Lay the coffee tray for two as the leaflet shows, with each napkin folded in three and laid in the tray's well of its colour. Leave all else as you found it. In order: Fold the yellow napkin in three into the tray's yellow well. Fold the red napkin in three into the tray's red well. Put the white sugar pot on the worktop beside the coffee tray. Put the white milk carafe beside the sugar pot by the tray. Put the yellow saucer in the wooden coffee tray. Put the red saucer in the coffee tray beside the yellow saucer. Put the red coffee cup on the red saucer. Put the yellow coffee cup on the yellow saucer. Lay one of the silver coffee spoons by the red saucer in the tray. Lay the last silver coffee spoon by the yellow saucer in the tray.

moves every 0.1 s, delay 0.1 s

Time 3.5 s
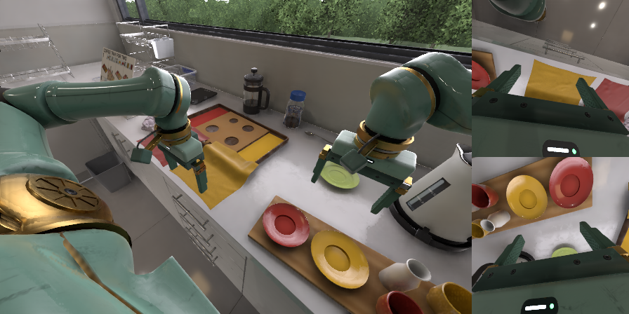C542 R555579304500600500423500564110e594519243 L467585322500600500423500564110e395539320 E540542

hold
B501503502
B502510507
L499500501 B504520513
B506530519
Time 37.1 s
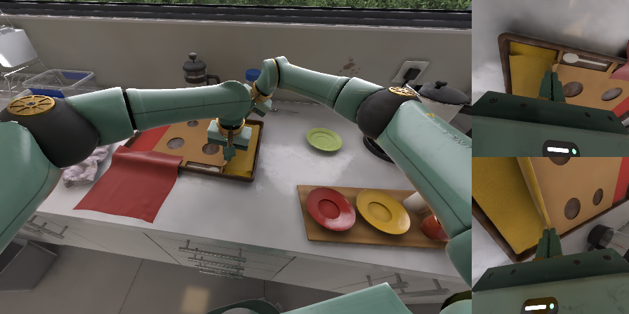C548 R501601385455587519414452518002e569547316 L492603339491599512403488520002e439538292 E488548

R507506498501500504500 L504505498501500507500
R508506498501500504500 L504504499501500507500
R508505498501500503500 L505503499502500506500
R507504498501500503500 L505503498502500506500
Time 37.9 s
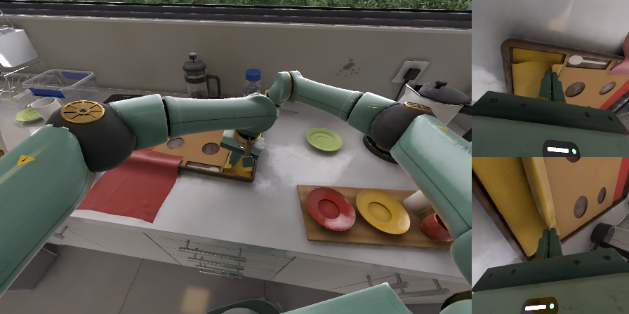C548 R507606384447582520419443517002e578553314 L496607338472595515407470520002e452539291 E488548

R508503497501500503500 L506500498502500505500
R507502499 L505500498502500504500
R504501499500500501500 L503500499501500503500
hold
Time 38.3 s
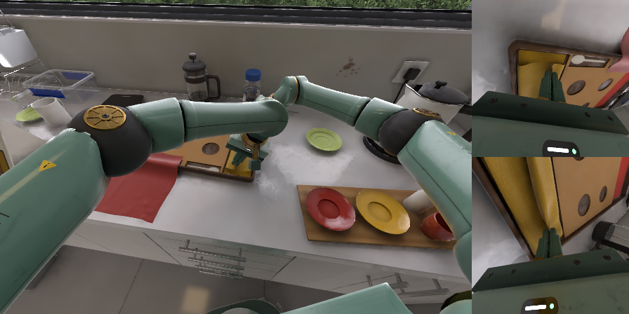C548 R510608383444580521421441516002e582555312 L499607338466592517409463519002e458539290 E488548

R501499499
L500499499
hold
hold
R500499500500500500514 L500499499500500500514
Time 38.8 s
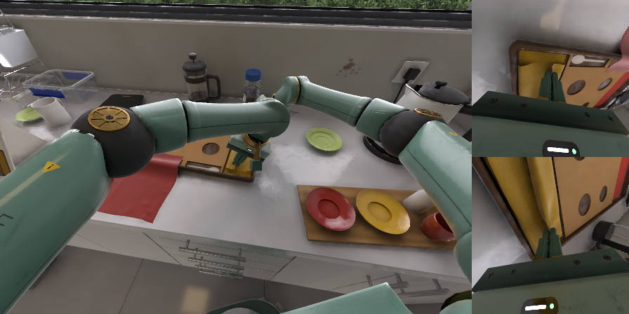C548 R510608383444580521421440517002e583555312 L499607338465592517409462519002e459540290 E488548

R501499499500500500508 L501499499500500500508
R502499499 L502499499
L503499499
R502499499500500500504 L502498499500500500504
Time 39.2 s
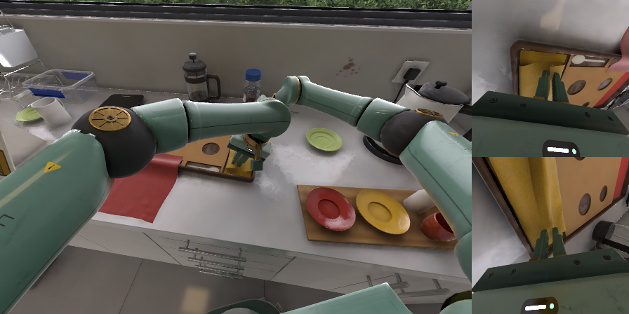C548 R511608383444580521421440517010e583555312 L499607338465592517409462519010e460540290 E488548

R502499499500500500508 L502498499500500500509
R502499499
R502499499 L502499499
hold
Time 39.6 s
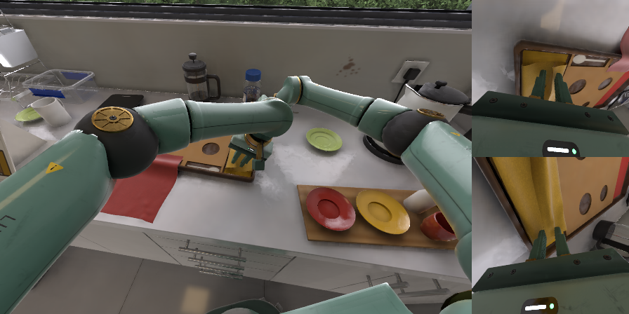C548 R512607383444580521421440517018e584555312 L500607338465592517409462519019e461540289 E488548

R500499500
hold
hold
R500499499 L500499501
